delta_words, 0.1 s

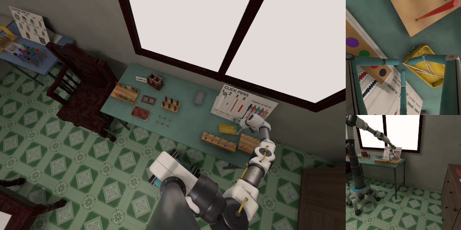R 554 1275 384, -6 99 15, -99 -4 -11, 24, tips 0 -18 168, 15 9 168, -16 9 167. Base. Head 39 69. Camera 2038, 0 93 36, 100 0 0

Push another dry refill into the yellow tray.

R left 2 near 3 tipaway 0 close 1t500500500i500500500m500500500 B500500500
